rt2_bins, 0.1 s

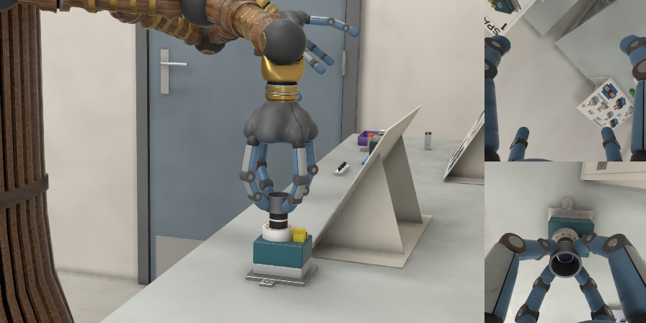R 756 -391 993, 0 0 -100, 73 -68 0, 43, tips 0 -31 179, 31 0 179, -1 32 179, -31 0 179. L 707 302 1189, 77 7 -64, -64 -3 -77, 195, tips 0 110 179, 110 0 179, 0 -110 179, -110 0 179. Camera 1080 -1786 1341, -27 94 -19, 96 28 2

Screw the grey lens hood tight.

0 128 128 128 128 128 128 193 128 126 128 129 128 128 128 129 128 126 128 128 128 128 128 128 128 128 0 128 128 128 128 128 128 128 128 128 128 128 128
